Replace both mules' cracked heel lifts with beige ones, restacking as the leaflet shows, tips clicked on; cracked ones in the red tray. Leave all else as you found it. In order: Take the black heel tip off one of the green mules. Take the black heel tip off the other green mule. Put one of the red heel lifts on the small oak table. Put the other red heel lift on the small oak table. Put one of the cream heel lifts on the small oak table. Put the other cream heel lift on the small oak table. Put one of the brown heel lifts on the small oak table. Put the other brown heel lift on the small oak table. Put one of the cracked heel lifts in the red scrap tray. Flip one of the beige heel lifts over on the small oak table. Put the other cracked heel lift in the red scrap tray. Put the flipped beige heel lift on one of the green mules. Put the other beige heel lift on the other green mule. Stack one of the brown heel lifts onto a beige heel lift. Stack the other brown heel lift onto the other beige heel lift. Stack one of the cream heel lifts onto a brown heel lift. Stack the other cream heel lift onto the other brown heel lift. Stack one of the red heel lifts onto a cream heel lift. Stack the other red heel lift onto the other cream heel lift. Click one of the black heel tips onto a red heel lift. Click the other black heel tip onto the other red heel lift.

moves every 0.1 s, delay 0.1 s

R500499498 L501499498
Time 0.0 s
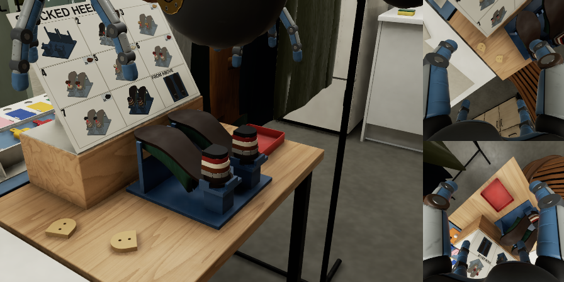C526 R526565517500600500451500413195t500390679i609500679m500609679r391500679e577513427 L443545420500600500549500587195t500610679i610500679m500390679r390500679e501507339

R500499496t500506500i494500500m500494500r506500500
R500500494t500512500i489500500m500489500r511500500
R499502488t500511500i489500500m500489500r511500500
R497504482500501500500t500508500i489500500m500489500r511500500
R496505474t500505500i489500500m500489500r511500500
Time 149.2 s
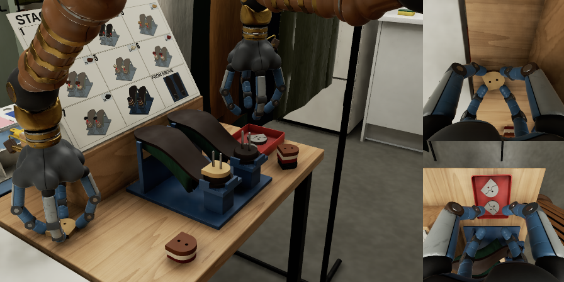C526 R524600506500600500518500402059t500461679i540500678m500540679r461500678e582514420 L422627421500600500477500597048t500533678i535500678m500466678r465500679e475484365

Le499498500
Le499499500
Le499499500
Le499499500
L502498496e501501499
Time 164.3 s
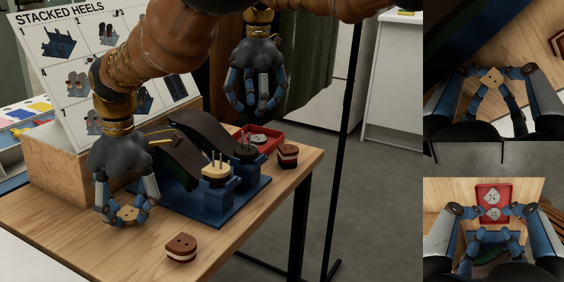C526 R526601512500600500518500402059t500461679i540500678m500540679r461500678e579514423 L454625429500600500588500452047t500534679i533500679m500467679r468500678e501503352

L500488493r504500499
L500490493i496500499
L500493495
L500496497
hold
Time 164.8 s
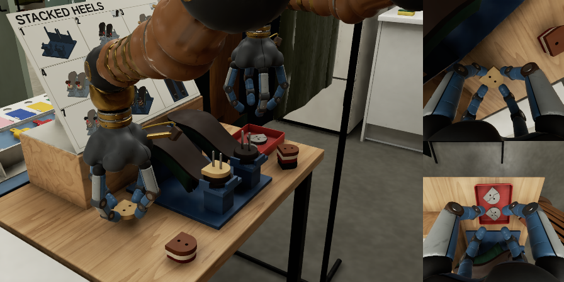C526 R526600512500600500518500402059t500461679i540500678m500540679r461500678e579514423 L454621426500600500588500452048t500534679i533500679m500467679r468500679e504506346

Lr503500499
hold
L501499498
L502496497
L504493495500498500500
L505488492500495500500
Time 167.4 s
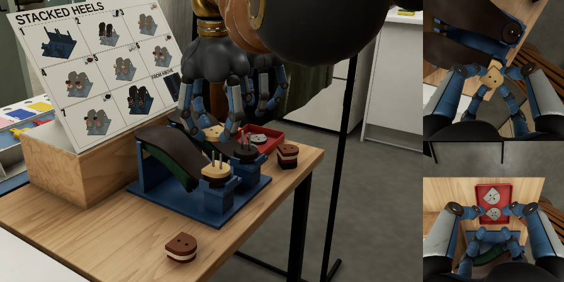C526 R526601512500600500518500402059t500461679i540500678m500540679r461500678e579514423 L501584440500600500581500559048t500534679i533500679m500467679r468500679e520510337

L526500528501484500500
L522500524501485500500
L518501520501488499500
L513503514501493499500
L508505508500496500500
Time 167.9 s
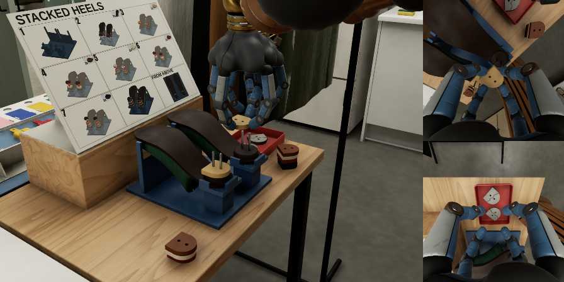C526 R526601512500600500518500402059t500461679i540500678m500540679r461500678e579514423 L514585456500600500559500581048t500534679i533500679m500467679r468500679e521505353

L505508506
L504511504
L503509503
L502506502
L501503500
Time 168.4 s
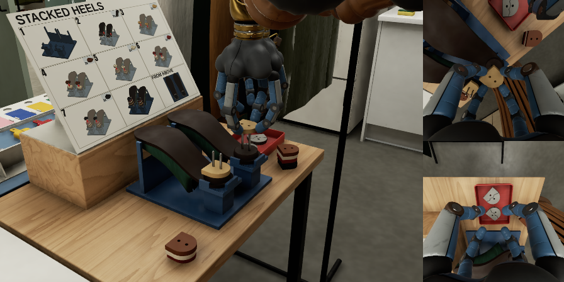C526 R526601512500600500518500402059t500461679i540500678m500540679r461500678e579514423 L516590459500600499557501582048t500534679i533500679m500467679r468500679e521503356

hold
L501499498501500500500
hold
hold
hold
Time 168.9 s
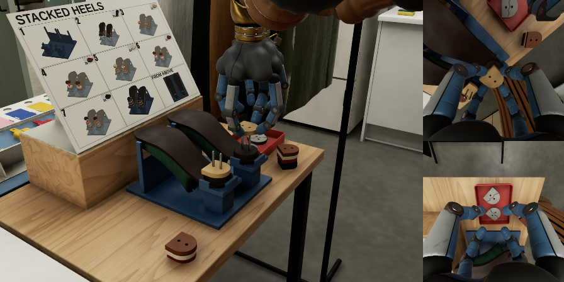C526 R526601512500600500518500402059t500461679i540500678m500540679r461500678e579514423 L517591460500600500557500582048t500534679i533500679m500467679r468500679e522504356

L500500499
L500501499
L500502499
L500503498
L500503498
L500503498
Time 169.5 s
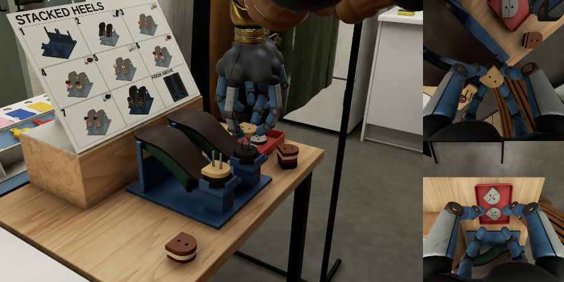C526 R526601512500600500518500402059t500461679i540500678m500540679r461500678e579514423 L517592460500600500557500582048t500534679i533500679m500467679r468500679e522503357

L500499498
hold
hold
hold
hold
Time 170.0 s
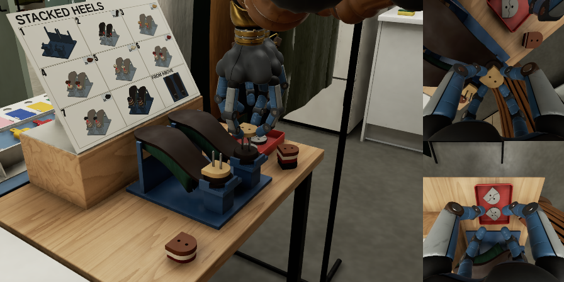C526 R526601512500600500518500402059t500461679i540500678m500540679r461500678e579514423 L517592460500600500557500582048t500534679i533500679m500467679r468500679e522503357

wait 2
L500500499
L500501499
L500502498
L500503498
L500505498
L500499499
L500496499
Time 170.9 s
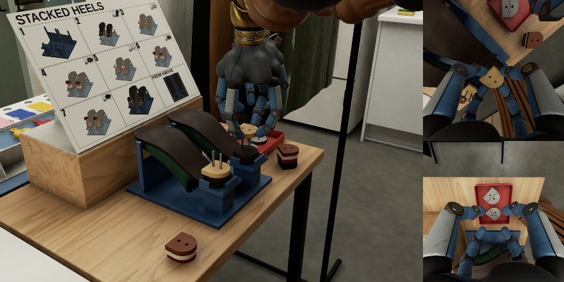C526 R526601512500600500518500402059t500461679i540500678m500540679r461500678e579514423 L517594460500600500557500582048t500534679i533500679m500467679r468500679e521503357

hold
hold
hold
hold
hold
L501500498
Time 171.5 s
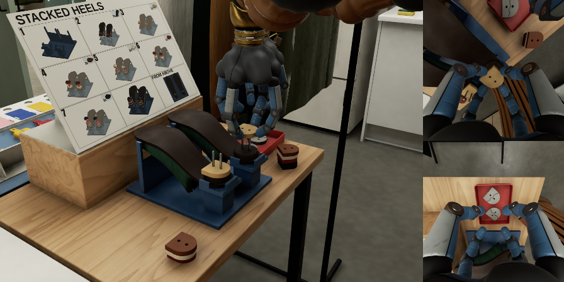C526 R526600512500600500518500402059t500461679i540500678m500540679r461500678e579514423 L517593460500600500557500582048t500534679i533500679m500467679r468500679e522503357

L501502498
L500504498
L500505498
L500505498
L500504498
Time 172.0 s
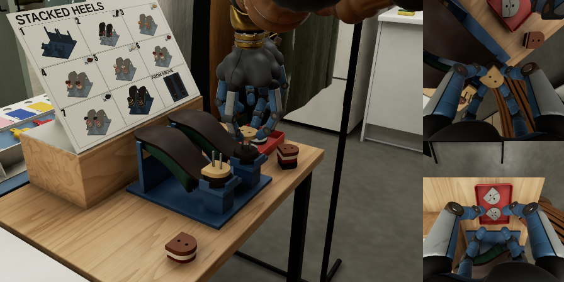C526 R526601512500600500518500402059t500461679i540500678m500540679r461500678e579514423 L517595460500600500557500582048t500534679i533500679m500467679r468500679e522503357

L500504498
L500505498i496499499m500504499
L500505498
L501504498
L500504498
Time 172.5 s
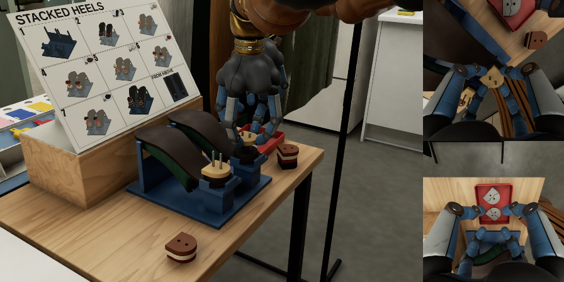C526 R526601512500600500518500402059t500461679i540500678m500540679r461500678e579514423 L517598460500600500557500582048t500534679i533500679m500467679r468500679e521503358

L500504498
L500504499
L500505498
L500504498
L500503498
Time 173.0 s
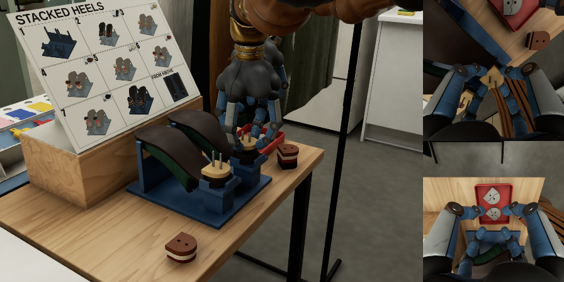C526 R526601512500600500518500402059t500461679i540500678m500540679r461500678e579514423 L517600460500600500557500582048t500534679i533500679m500467679r468500679e521502359

L500502498
L500501498
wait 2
Rt500497500i502500500m500502500r497500500 Lt500498499i497500499m500502499r502500499
Lt500499500i499500500m500501500r501500500
Lt500501500i501500500m500499500r499500500
Lt500502500i502500500m500498500r498500500
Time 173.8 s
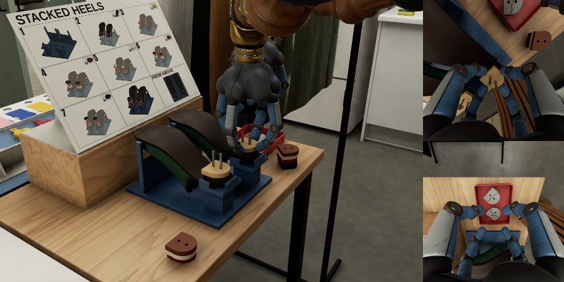C526 R526601512500600500518500402062t500459679i541500678m500541679r459500678e579514423 L517601460500600500557500582048t500535679i533500679m499467679r467500679e521502359

Lt500502500i503500500m500497500r497500500
Lt500502500i503500500m500497500r497500500
Lt500506500i507500500m500492500r492500500
Lm500494500
Lt500503500
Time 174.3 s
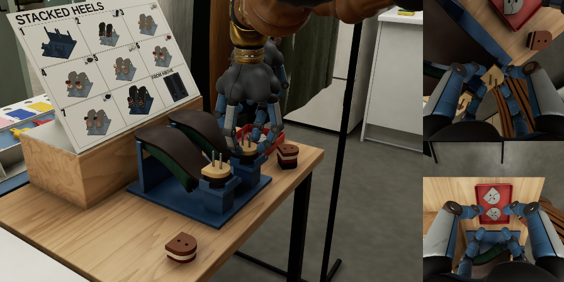C526 R526601512500600500518500402064t500458679i542500678m500542679r458500678e579514423 L516602460500600500557500582057t500539679i537500679m499462679r463501679e521502359

hold
hold
hold
L500498499
L500495499
L501489498
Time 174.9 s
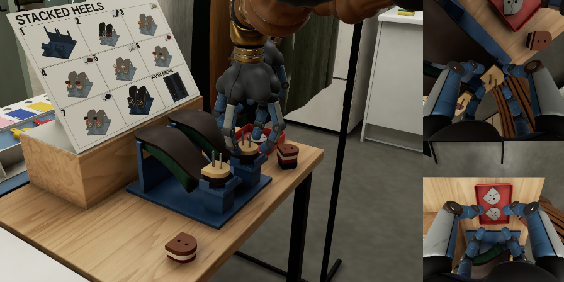C526 R526601512500600500518500402064t500458679i542500678m500542679r458500678e579514423 L516601460500600500557500582064t500542679i542500679m499458679r458501679e521502359

L501483498
L500479499
L500478498
L499480495
L496485490
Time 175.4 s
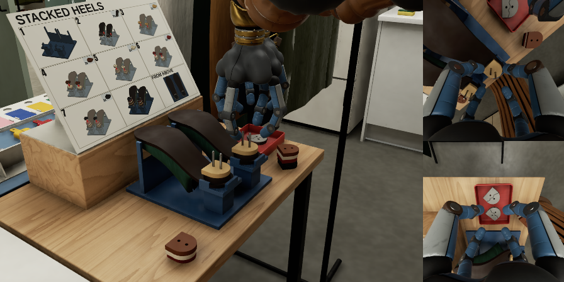C526 R526601512500600500518500402064t500458679i542500678m500542679r458500678e579514423 L517591460500600501557499582064t500542679i542500679m499458679r458501679e522504356

L491491482
L485496472
R501499497 L481500464
R503499495 L478501458
R506501491 L477501456
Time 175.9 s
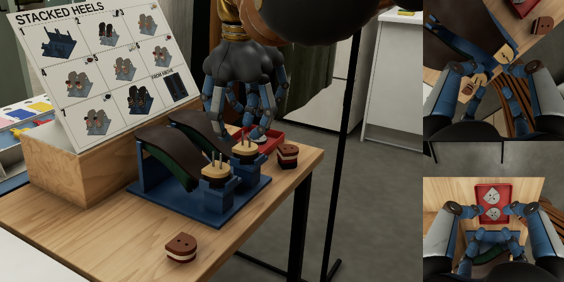C526 R526601511500600500518500402064t500458679i542500678m500542679r458500678e580514423 L509588446500600501557499582064t500542679i542500679m499458679r458501679e521508344

R510502486 L476502455499499500500
R514503482 L476502455
R518504478 L476501455
R520505474 L476502456
R520505473 L478504458
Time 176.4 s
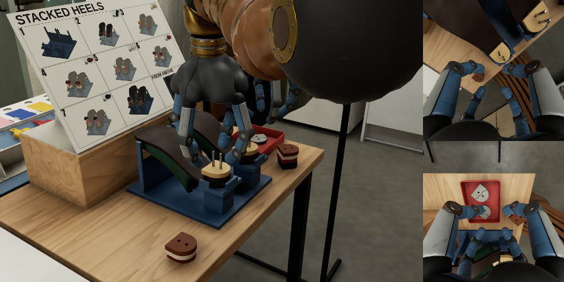C526 R533603503500600500518500402064t500458679i542500678m500542679r458500678e587514416 L496588422501600501557499582064t500542679i542500679m499458679r458501679e523513322

R520505473 L480509463
R520506474 L483515469
R517508478 L487522477
R512510483 L491530484
R508512487 L495535488
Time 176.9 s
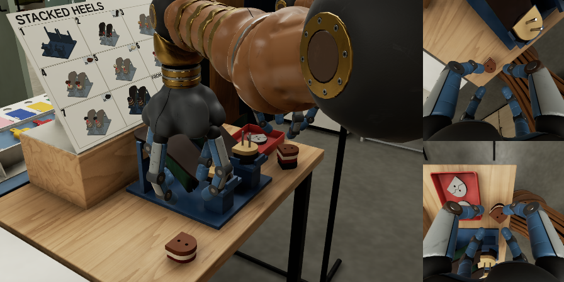C526 R544606489500600500518500402064t500458679i542500678m500542679r458500678e600513406 L486597405501600500557500582064t500542679i542500679m499458679r458501679e525514310

R506515490 L498537491
R504515493 L499533494
R502512495 L499526495
R501509497 L499520496
R501509498 L500514497
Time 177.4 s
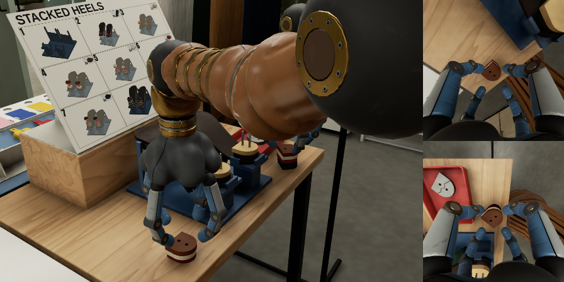C526 R546614486500600500518500402064t500458679i542500678m500542679r458500678e602512404 L485615401501600499557500582064t500542679i542500679m499458679r458501679e525514311

R500509499 L500511498
R500507499 L500510499
R501504498 L501509499
L501507499
L501505498
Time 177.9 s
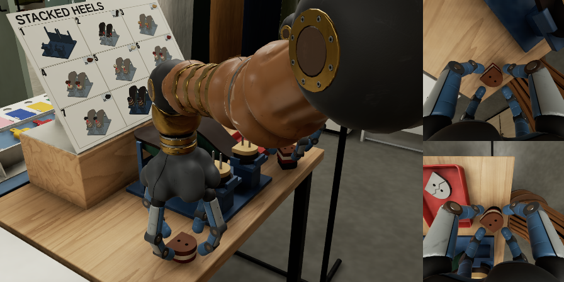C526 R546618486500600500518500402064t500458679i542500678m500542679r458500678e601513405 L485622401500600499557500582064t500542679i542500679m499458679r458501679e524514312

L500502499
hold
R500500499
hold
hold
hold
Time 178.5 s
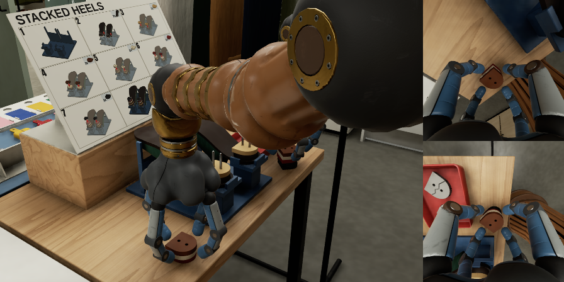C526 R546618486500600500518500402064t500458679i542500678m500542679r458500678e601513405 L484623401500600500557500582064t500542679i542500679m499458679r458501679e524514313

L501500498
L501501499
L501501499
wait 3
Rt500505500i496500500m500495500r504500500 Lt500494500i494500500m501506500r506499500
hold
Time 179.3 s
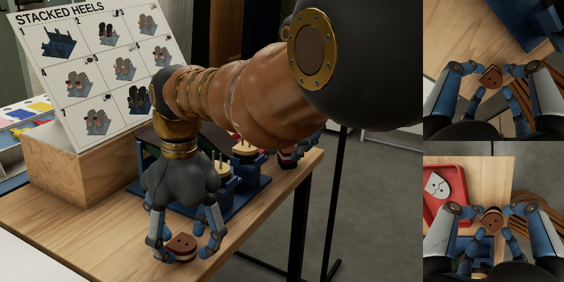C526 R546618486500600500518500402064t500458679i542500678m500542679r458500678e601513405 L485623401500600500557500582064t500542679i542500679m499458679r458501679e524514313

Rt500505500i496500500m500495500 Lt500494500i494500500m500506500r506500500
Rt500505500i496500500m500495500r504500500 Lt500494500i494500500m500507500r506500500
Rt500505500i496500500m500495500r504500500 Lt500494500i494500500m500506500r506500500
Rt500505500i496500500m500495500r504500500 Lt500494500i494500500m500507500r506500500
Rt500505500i496500500m500495500r504500500 Lt500500499i498500499m500501499r506500499
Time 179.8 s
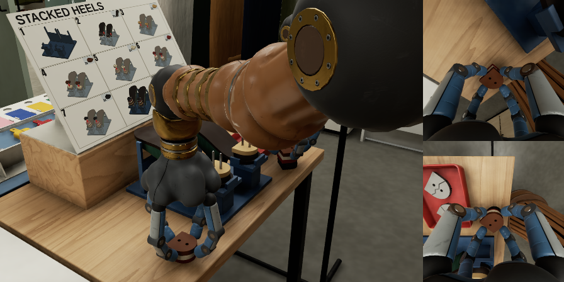C526 R546618486500600500518500402048t500466679i536500679m500534679r464500678e601513405 L485623401500600500557500582047t500533679i533500680m500467680r467500679e524514313

Rt500500499i496500501m500500499r504500501 Lt500496498i495500498m500506497r504500498
Rt500499499i496500500m500500499r504500500 Lt500492497i490500496m500511495r508500496
Ri495500500r499500500 Lt500489496i485500494m500516494r513500494
Rt500505499i496500498m500493498r504500498 Lt500489495i485500493m500517493r514500494
Rt500509498i491500496m500488496r510500496
Rt500511496i487500493m500485494r515500494
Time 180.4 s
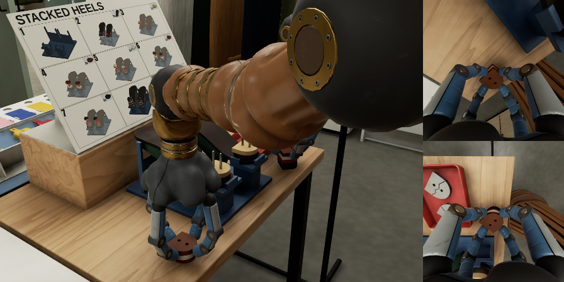C526 R546618486500600500518500402045t500468679i531500679m500533679r467500679e601513405 L485623401500600500557500582044t500531679i531500679m500468680r469500679e524514313

hold
hold
Rm500485494
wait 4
R500496499 L500496499
R500492499 L500493499
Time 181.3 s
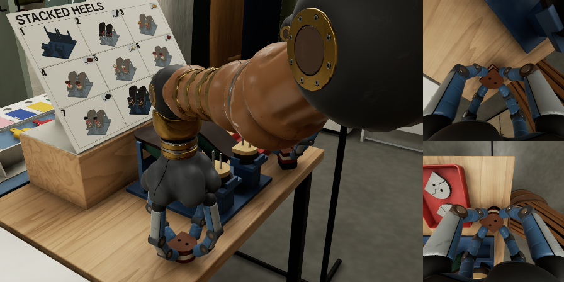C526 R546618486500600500518500402044t500469679i530500678m500532679r468500679e601513405 L485623401500600500557500582044t500531679i531500679m500468680r469500679e524514313

R500487499i489500495 L500490499
R500484498 L501487499
R499480497500503500500 L501484499
R498477497500506500500 L501481501
R496471496500509500500 L501476503
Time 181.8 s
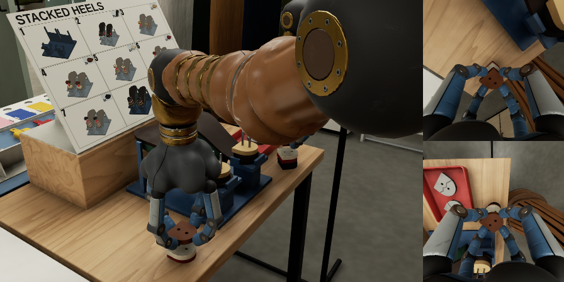C526 R545610485500600500515500401044t500469679i530500678m500532679r468500679e603512403 L485616402500600500557500582044t500531679i531500679m500468680r469500679e525514311

R495465494500511500500 L502471503
R492462492500512500500 L503469504
R489464489499513500500 L503470504
R486472487499514499500 L503470504
R484480485499515499500 L502471503
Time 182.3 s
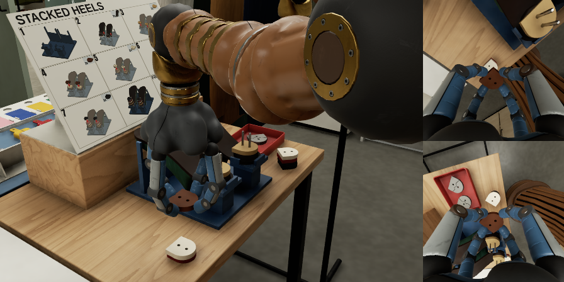C526 R540590480500600500490500401044t500469679i530500678m500532679r468500679e605511399 L486598405500600500557500582044t500531679i531500679m500468680r469500679e526514309

R481487482499517500500 L502475503
R478493479500517500500i490501496 L502480502t500490496m502516493r513499494
R476496477500517500500e493501496 L501486501
R474498476499517500500 L501491500
R475499478499516500500
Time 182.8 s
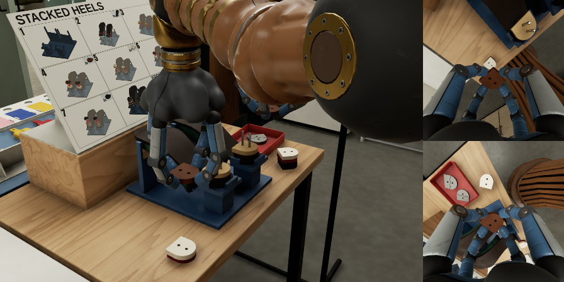C526 R527586469500600500458500409044t500469679i530500678m500532679r468500679e603512398 L487588406500600500557500582044t500531679i531501679m501468680r469500679e526514309

R477499480500515501500
R483502484500511501500 L500499499
R489505488499506500500
R493508491499503500500
R495509494
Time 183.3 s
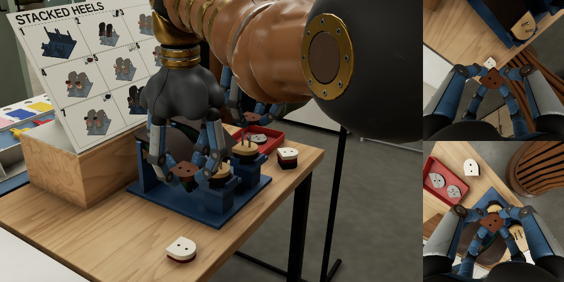C526 R518588462500600500442500418044t500469679i530500678m500532679r468500679e601512398 L486588406500600500557500582044t500531679i531501679m501468680r469500679e526514310

R497509495
R497506496
R499503497t500510495i490500496
hold
hold
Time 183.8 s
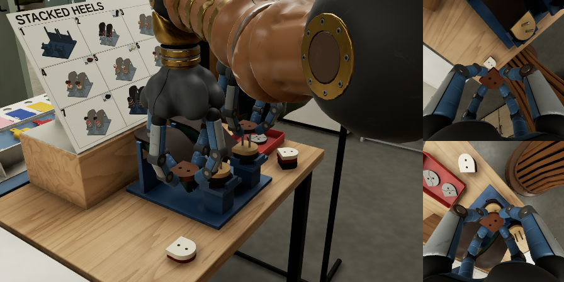C526 R517592460500600499442500419043t500469678i530500678m500533679r468500679e600512399 L486588406500600500557500582044t500531679i531501679m501468680r469500679e526514310

hold
R501500499 Li485499494m500516493r512500495
R500502499501501500500
R500503498
R501503498
R501503499
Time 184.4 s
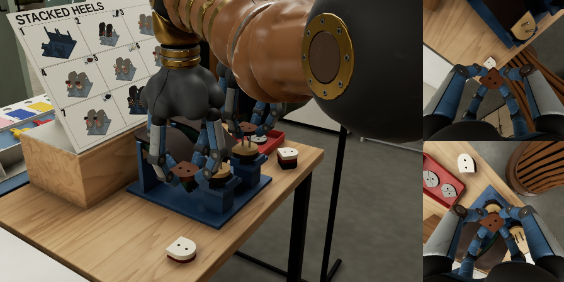C526 R517593460500600500441500419043t500469678i530500678m500533679r468500679e600512399 L486588406500600500557500582044t500531679i531500679m500468680r469500679e526514310

R501503500
R501504499
R501505499
R500505499
R500505499
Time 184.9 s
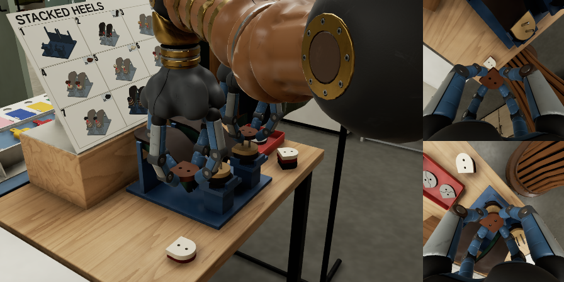C526 R517596460500600500441500419043t500469678i530500679m500533679r468500679e600512399 L486588406500600500557500582044t500531679i531500679m500468680r469500679e526514310

R501505499
R501504499
R501504499
R500505499
R500505499i490501496m499484493r513500494
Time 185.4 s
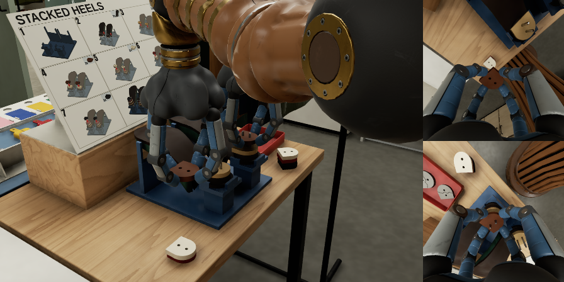C526 R517599460500600500441500419043t500469678i530500679m500533679r468500679e600512399 L486588406500600500557500582044t500531679i531500679m500468680r469500679e526514310

R500504499
R500504499
R501504499
R501503499
hold
